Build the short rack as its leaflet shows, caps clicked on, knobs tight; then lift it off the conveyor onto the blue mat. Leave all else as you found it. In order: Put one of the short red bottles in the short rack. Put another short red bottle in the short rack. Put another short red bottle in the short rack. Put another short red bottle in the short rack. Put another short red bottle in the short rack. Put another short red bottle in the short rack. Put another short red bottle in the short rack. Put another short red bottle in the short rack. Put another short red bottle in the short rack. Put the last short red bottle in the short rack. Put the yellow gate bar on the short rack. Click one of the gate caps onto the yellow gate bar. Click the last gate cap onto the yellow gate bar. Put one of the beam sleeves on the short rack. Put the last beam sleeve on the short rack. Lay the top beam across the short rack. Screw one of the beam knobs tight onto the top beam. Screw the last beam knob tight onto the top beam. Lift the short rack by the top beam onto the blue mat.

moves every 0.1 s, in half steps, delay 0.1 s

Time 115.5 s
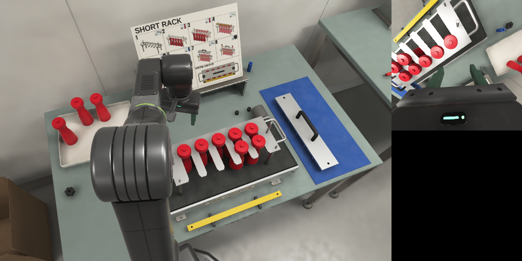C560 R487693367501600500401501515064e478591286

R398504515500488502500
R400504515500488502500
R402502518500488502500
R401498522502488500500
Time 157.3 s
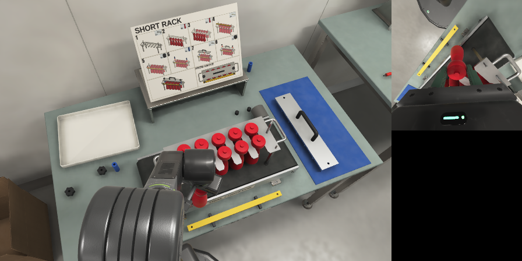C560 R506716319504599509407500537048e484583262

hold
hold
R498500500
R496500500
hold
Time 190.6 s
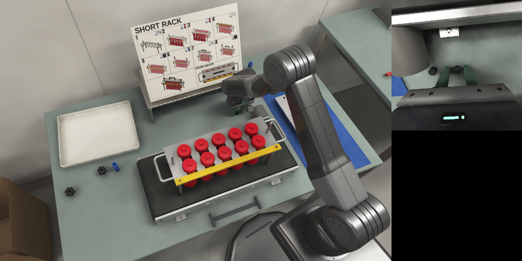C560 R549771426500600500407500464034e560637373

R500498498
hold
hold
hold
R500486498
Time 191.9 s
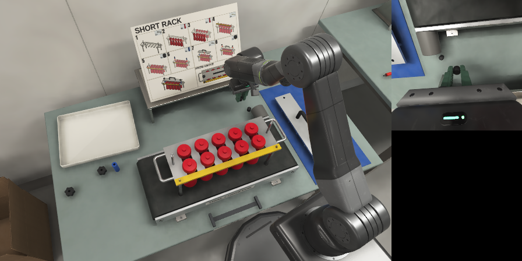C560 R549742427500600500407500464017e566621363

R496396502
R498396498
R499396492
R488400477
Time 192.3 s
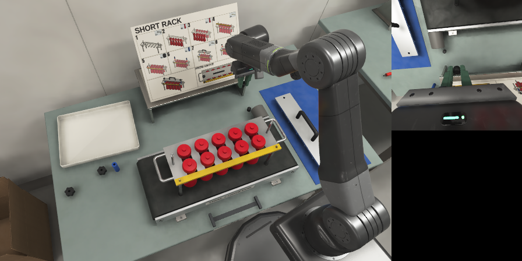C560 R548719427500600500407500464017e570610353

R476408457
R463430434
R454456419
R447482412
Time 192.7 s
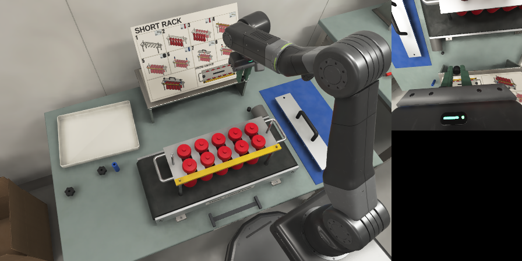C560 R542701416500600500406500465017e573601341

R445498412
R447502410
R452502406
R450502406
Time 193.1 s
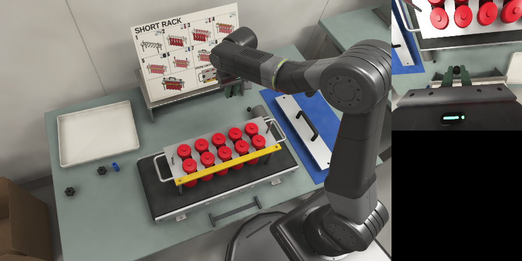C560 R530700396500600500406501465017e571595329

R447502410
R447502412
R449500410
R452498408
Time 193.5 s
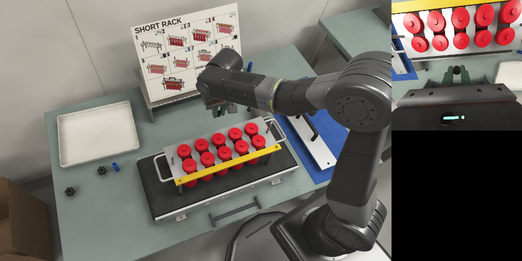C560 R519701376501600500407501465017e570592319

R450496408
R445496410
R445498414
R445500414
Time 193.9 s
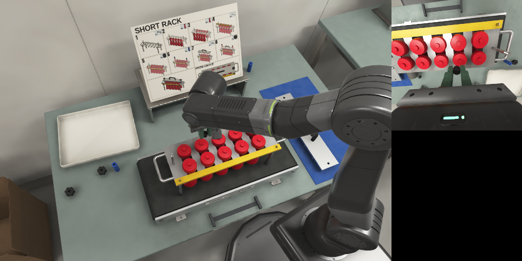C560 R507701356500600501407501465017e568591309

R445498414
R450496420
R459494429
R468496444
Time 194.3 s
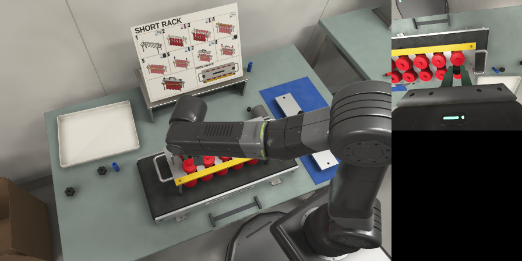C560 R496701338501600501407501464017e564591302

R473502455
R480510466
R487518472
R494526481
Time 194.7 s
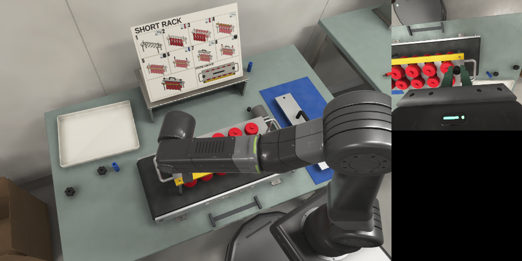C560 R490702329500600500407500464017e561592299

R499528490
R500524496
R500518498
R502510498
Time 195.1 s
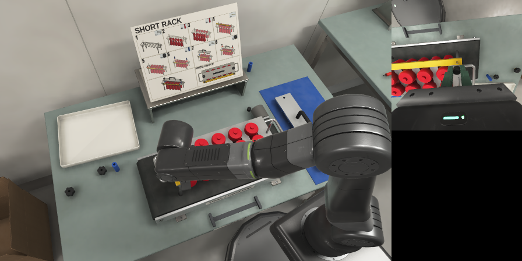C560 R489708326500600500406500465017e558593298

hold
R502498500
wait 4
R504498500
hold
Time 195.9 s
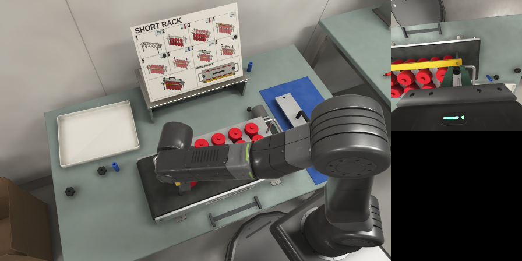C560 R489709326500600500407500464017e557594298

hold
hold
R502506498
R500514496
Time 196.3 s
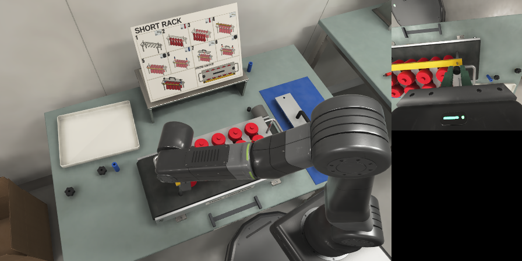C560 R489709326500600500407500464017e557594298

R500516498
R502514498
R504514498
R502514498
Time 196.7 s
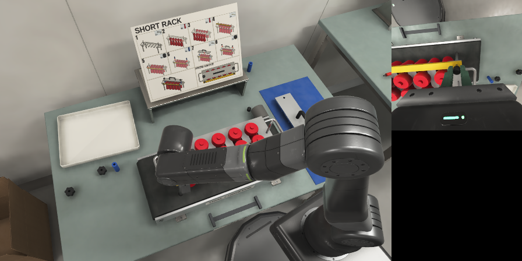C560 R489712326500600500407500464017e555595298

R502512500
R504508500
R504504500
R502504500
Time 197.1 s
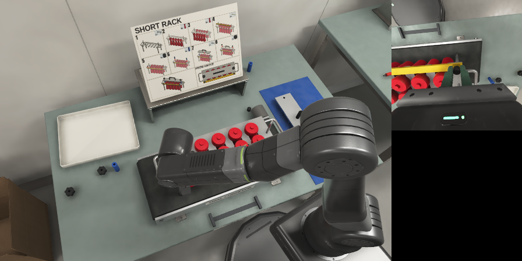C560 R489715326500600500407500464017e554596299

R502506500
R504508500
R504506500
R504506500
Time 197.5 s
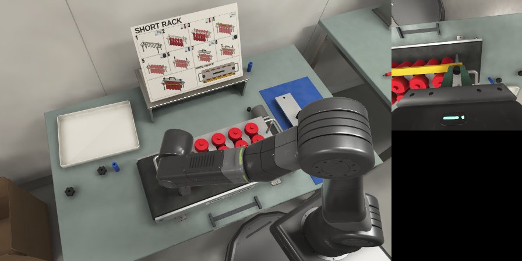C560 R489716326500600500407500464017e553596299

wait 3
R504504498
R502506498
R502508498
R502512498
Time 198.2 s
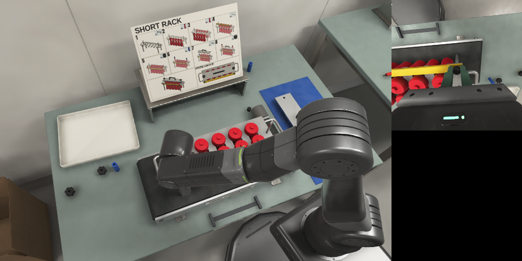C560 R489717326500600500407500464017e552596299

hold
R504512498
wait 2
R504514498
R504516498
hold
R502516498
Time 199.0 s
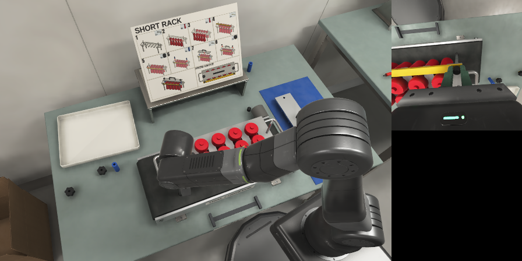C560 R489717326500600500407500465017e552597299

R502516498
hold
hold
R502508498500500500508
R504504498
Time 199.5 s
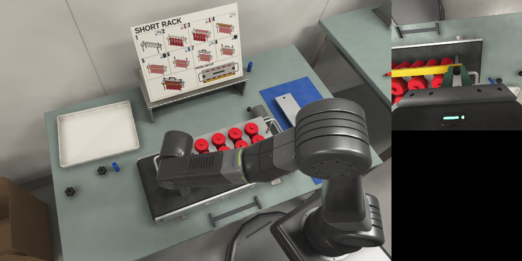C560 R489718326500600501407500465017e552597299

R502502498
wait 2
R502500498
hold
R504498498
R504496498
R504494498
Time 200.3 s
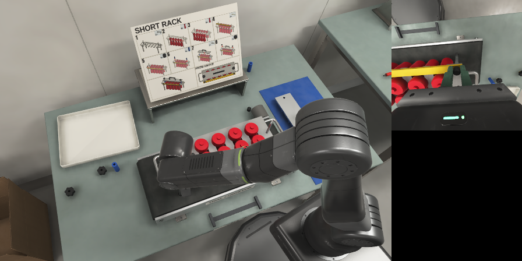C560 R489718326500600501407500464018e552597299

R504492498
R504490498
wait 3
R502492500
R502490500
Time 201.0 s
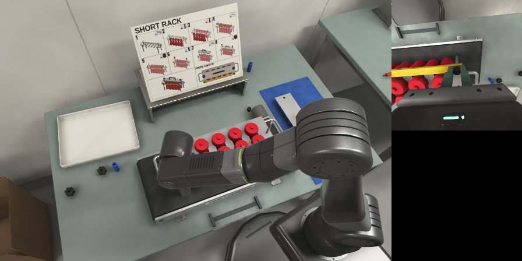C560 R489717326500600500407500464018e553596299

R504488500
hold
hold
R502498498
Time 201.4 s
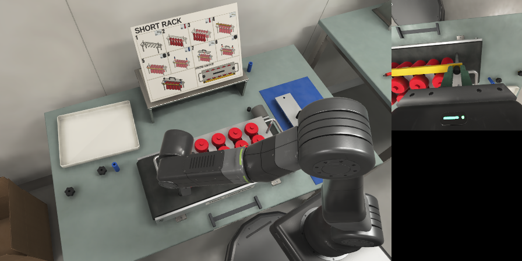C560 R489716326500600500407500464018e553596299

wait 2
R502498500500500500490
hold
R502494500
R502492498
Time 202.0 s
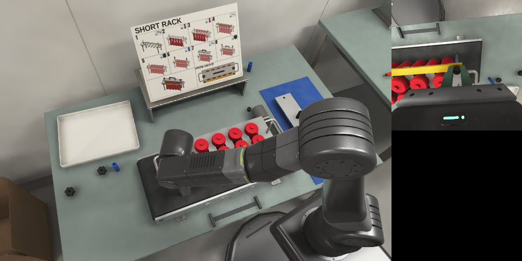C560 R489716326500600501407500464018e553596299

R502488498
R502486498
R502484500
R502488500
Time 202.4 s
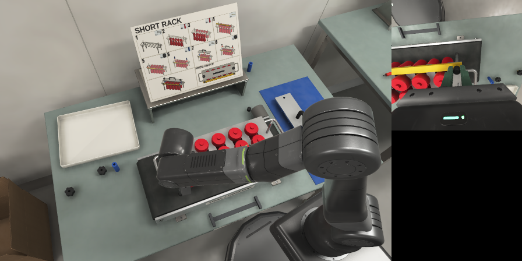C560 R489714325500600501407500464017e555595298

R502494500
hold
hold
R502504502
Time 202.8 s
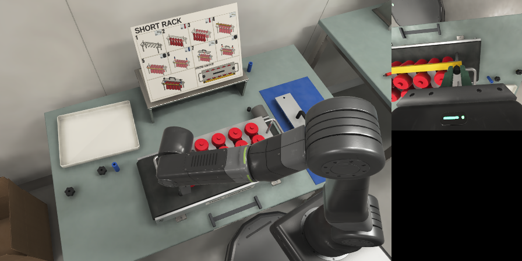C560 R489712325500600501407500464017e555595298

R502508502
R504512500
R504510500
R502510500
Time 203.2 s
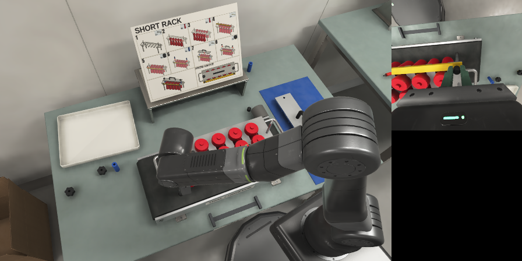C560 R489714326500600500407500465017e554595298

R502510500
R502510500
R502506500
hold
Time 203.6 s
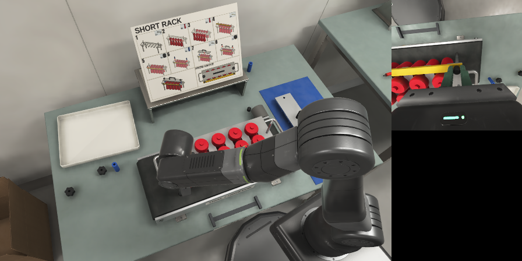C560 R489717326500600500407500464017e553596299

R502502498
hold
hold
R502506500
R504508500
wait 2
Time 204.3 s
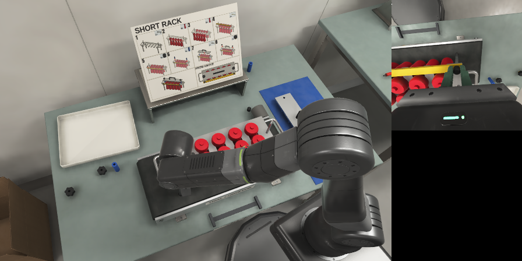C560 R489717326500600501407500464017e553596299

R502508500
R502510500
hold
hold
R502512500
R502514500
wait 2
R502510500
R502506502
R504502502
R504498502
R504496502
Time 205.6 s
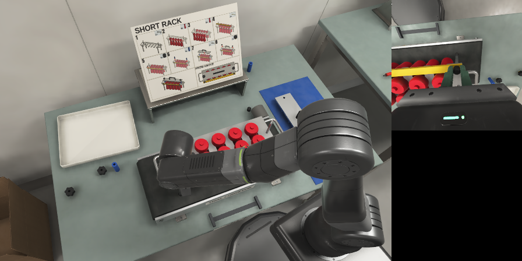C560 R489717326500600500407500465017e553596299

R504494500
hold
hold
R504494500500500500517
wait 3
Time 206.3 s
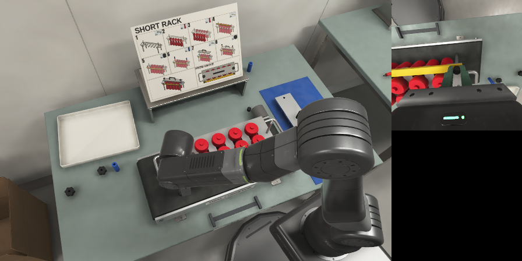C560 R489717326500600500406500465017e553596299

hold
hold
R500500500
hold
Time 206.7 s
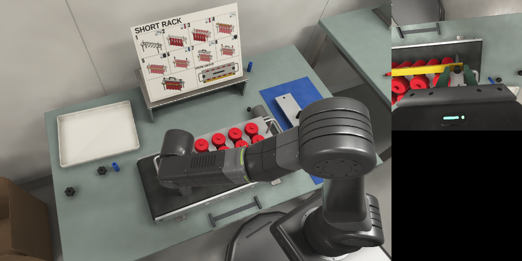C560 R489716326500600500406500465034e553596299

hold
hold
R504484500
R504470500
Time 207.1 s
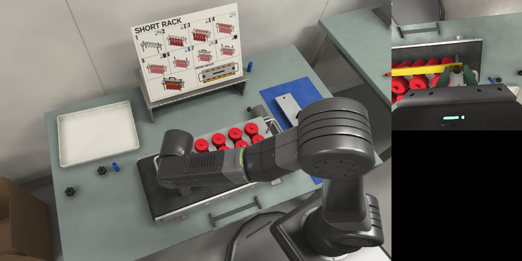C560 R489716326500600500406500465034e553596299

R506450503
R511438511
R529442533
R544458557
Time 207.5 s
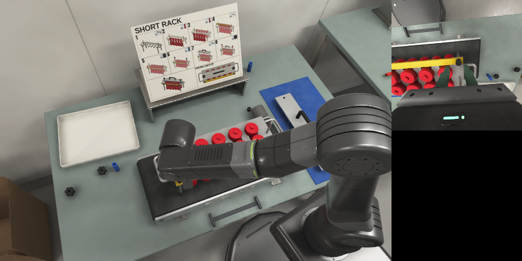C560 R491705328500600500407500464034e559593298

R554476574
R560488581
R561498585
R563500587
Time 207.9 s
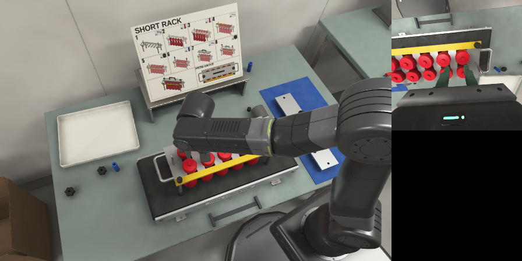C560 R502700344500600500407500464034e567590303

R563498585
R563496585
R563498587
R565498591
